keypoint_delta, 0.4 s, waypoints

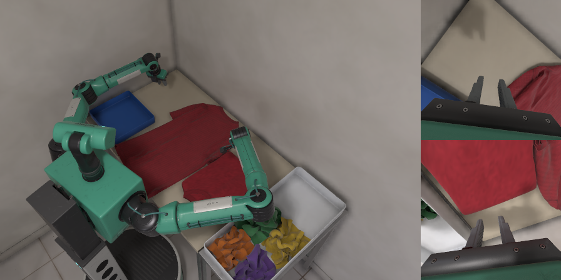R 167 1373 957, 19 97 11, -44 -1 90, 30. L -280 1381 1495, 18 95 25, 92 -7 -39, 30. Base. Camera 1543, 0 79 61, 100 0 0

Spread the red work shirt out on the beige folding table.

R460514537475503479506502489 L522522476482506503476504484
